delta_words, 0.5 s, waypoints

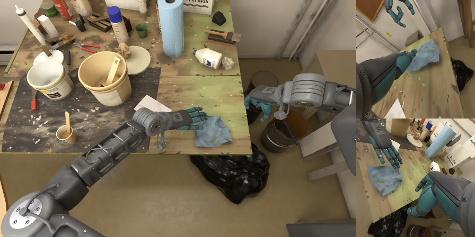R 248 659 358, 6 99 -11, -59 13 80, 36, tips 15 12 124, 15 82 125, 6 43 74, -10 40 66. L -7 760 344, 3 99 13, -89 8 -44, 27, tips 56 -104 74, 27 -143 97, 6 -149 107, -18 -144 97. Base. Camera 1587, -3 89 46, 100 4 0

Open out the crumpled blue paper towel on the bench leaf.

R left 11 away 4 tipnear 2 cw 17 tipright 1 open 1t500500500i500501500m500500500r500500500 L left 64 up 37 near 6 tipnear 1 cw 15 tipleft 1 open 2i500500500m499496495r500501501 B500500500
